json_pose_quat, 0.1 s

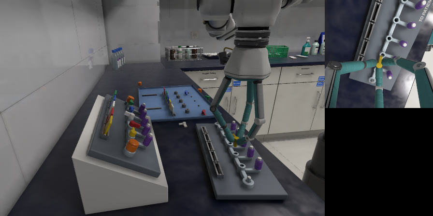R 545 67 85, 0 -1 -100, -87 50 0, 7, tips 0 -10 198, 10 5 198, -7 5 198. Base. Camera 827 387 326, -29 -88 -38, -95 32 -2
{"arm": {"position": [0.545, 0.067, 0.085], "rotation": [0.006, 0.501, -0.865, 0.005], "gripper": 0.007, "thumb": [0.000, -0.010, 0.198], "index": [0.010, 0.005, 0.198], "middle": [-0.007, 0.005, 0.198]}, "base": [0.000, 0.000, 0.000]}

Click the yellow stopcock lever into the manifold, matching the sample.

{"arm": {"position": [0.550, 0.103, 0.074], "rotation": [0.001, 0.462, -0.887, 0.008], "gripper": 0.012, "thumb": [0.000, 0.006, 0.192], "index": [-0.013, -0.009, 0.188], "middle": [0.014, -0.007, 0.188]}}
